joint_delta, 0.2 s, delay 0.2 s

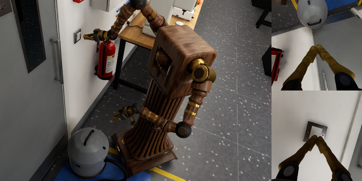R joints 137 -8 -19 126 31 45 9, 506 -435 1162, 67 -62 -41, 67 74 -2, 0. L joints 27 32 119 104 -151 -54 16, 439 63 850, 41 -41 -82, 71 70 0, 0. Torso joints 537. Camera 863 810 1966, -42 -59 -69, -89 41 18

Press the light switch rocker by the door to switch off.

R466489498483538543522500
